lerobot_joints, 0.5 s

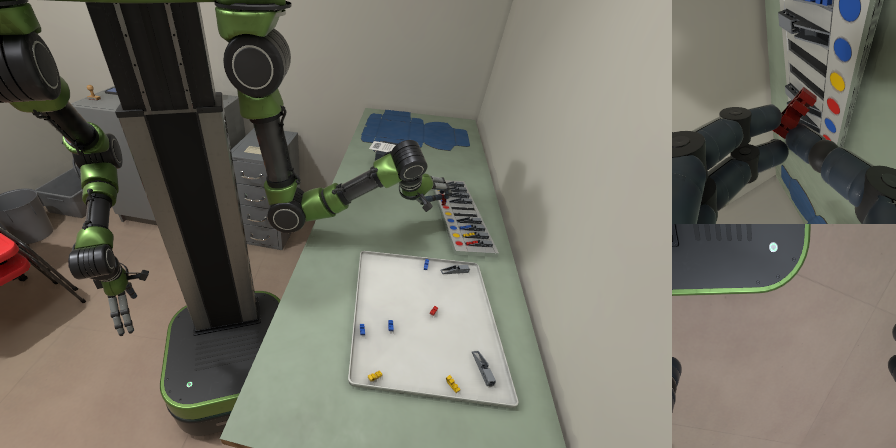R joints -4 -46 121 0 -105 -2, 116 -214 652, 15 3 -99, 98 9 15, 126, tips 0 -75 146, 12 74 147, -12 74 147. L joints 73 1 124 -26 -107 1, 119 712 929, -17 87 -46, -32 -49 -81, 0, tips 0 10 145, 12 -10 147, -12 -4 145. Torso joints 557. Base. Camera 860 175 1476, -76 22 -62, 25 97 3
{"right_j1.pos": -3.7, "right_j2.pos": -46.5, "right_j3.pos": 120.6, "right_j4.pos": 0.2, "right_j5.pos": -105.5, "right_j6.pos": -1.9, "right_grip.pos": 100, "right_thumb_x.pos": 0.0, "right_thumb_y.pos": -75.0, "right_thumb_z.pos": 145.5, "right_index_x.pos": 11.5, "right_index_y.pos": 73.8, "right_index_z.pos": 146.7, "right_middle_x.pos": -11.5, "right_middle_y.pos": 73.8, "right_middle_z.pos": 146.7, "left_j1.pos": 73.3, "left_j2.pos": 0.6, "left_j3.pos": 124.2, "left_j4.pos": -26.2, "left_j5.pos": -107.4, "left_j6.pos": 0.5, "left_grip.pos": 0, "left_thumb_x.pos": 0.0, "left_thumb_y.pos": 9.8, "left_thumb_z.pos": 144.7, "left_index_x.pos": 11.5, "left_index_y.pos": -10.2, "left_index_z.pos": 146.7, "left_middle_x.pos": -11.5, "left_middle_y.pos": -3.9, "left_middle_z.pos": 144.9, "t1.pos": 557.1, "forward.pos": 0.0, "left.pos": 0.0, "turn_left.pos": 0.0}

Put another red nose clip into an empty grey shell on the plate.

{"right_j1.pos": -3.8, "right_j2.pos": -46.5, "right_j3.pos": 120.6, "right_j4.pos": 0.2, "right_j5.pos": -105.5, "right_j6.pos": -1.8, "right_grip.pos": 100, "right_thumb_x.pos": 0.0, "right_thumb_y.pos": -74.8, "right_thumb_z.pos": 145.6, "right_index_x.pos": 11.5, "right_index_y.pos": 73.6, "right_index_z.pos": 146.8, "right_middle_x.pos": -11.5, "right_middle_y.pos": 73.6, "right_middle_z.pos": 146.8, "left_j1.pos": 87.4, "left_j2.pos": 17.2, "left_j3.pos": 107.2, "left_j4.pos": -32.2, "left_j5.pos": -105.6, "left_j6.pos": -57.5, "left_grip.pos": 0, "left_thumb_x.pos": 0.0, "left_thumb_y.pos": 5.8, "left_thumb_z.pos": 142.6, "left_index_x.pos": 11.5, "left_index_y.pos": -3.3, "left_index_z.pos": 143.8, "left_middle_x.pos": -11.5, "left_middle_y.pos": -4.2, "left_middle_z.pos": 144.9, "t1.pos": 557.0, "forward.pos": 0.1, "left.pos": -0.1, "turn_left.pos": 0.0}
